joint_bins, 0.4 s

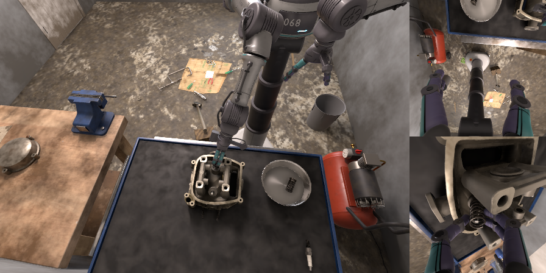R joints 102 -19 -25 68 25 -16 -1, 485 -200 1042, 42 -25 -87, 90 0 43, 18, tips 0 -16 96, 8 14 97, -8 13 97. L joints 124 13 70 89 124 81 -22, 326 17 1246, 0 0 -100, 0 -100 0, 83, tips 0 50 96, 8 -49 97, -8 -49 97. Torso joints 530. Camera 757 -165 1624, -52 -12 -85, -14 99 -5

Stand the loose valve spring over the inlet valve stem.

139 127 133 141 128 131 124 111 128 121 128 128 135 128 128 136 128 128 128 128 128 128 128 128 255 128 128 128 128 128 128 128 128 128 128
